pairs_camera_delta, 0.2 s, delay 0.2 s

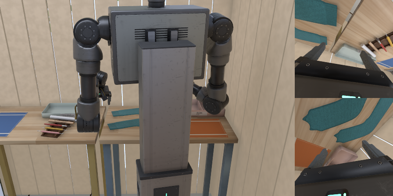R 98 3 1593, -5 75 66, -76 -45 46, 110. L -280 32 1551, -14 67 73, -95 11 -28, 110. Base. Camera 1600, 0 -92 -40

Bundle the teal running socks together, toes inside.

R: position x=+0 y=+0 z=+0 | L: position x=+44 y=+1 z=-7 rotation rx=-5.2 ry=+2.6 rz=-3.5 | base forward=+0 left=+0 turn_left=+0.0
